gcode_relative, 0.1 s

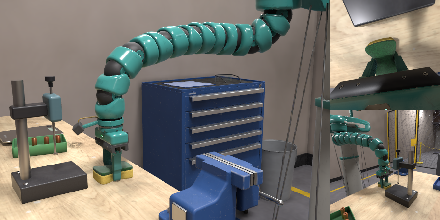R 758 -172 15, 0 0 -100, 0 -100 0, 44. Camera 1131 670 371, -53 -82 -20, -84 54 -1

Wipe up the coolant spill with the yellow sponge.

G91 G1 X0.4 Y0.3 Z2.8 A0.0 B0.0 C0.0 S41.7
